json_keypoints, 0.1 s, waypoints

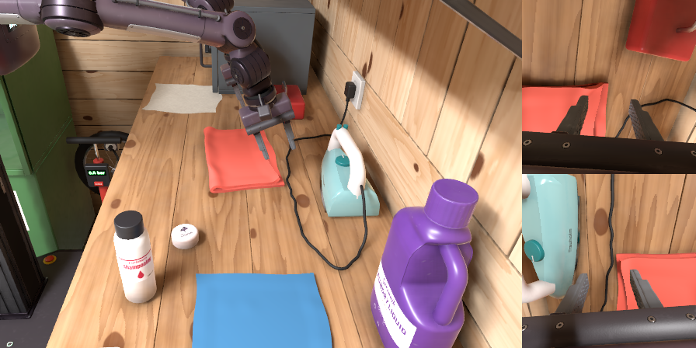R 742 -222 107, 35 3 -94, -93 -11 -35, 55. L 701 65 106, 34 3 -94, 93 10 34, 55. Camera 614 -1043 584, 9 83 -55, 100 -8 4
{"right": {"points": [701.0, -225.4, 219.3, 777.4, -217.7, 119.8, 707.5, -226.0, 93.8]}, "left": {"points": [660.5, 61.5, 218.4, 736.3, 69.0, 118.4, 666.7, 61.2, 92.9]}}

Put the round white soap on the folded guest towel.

{"right": {"points": [701.8, -225.2, 219.7, 777.3, -217.8, 119.4, 707.2, -226.2, 94.1]}, "left": {"points": [661.6, 62.0, 218.6, 736.5, 69.0, 117.9, 666.7, 61.3, 93.0]}}
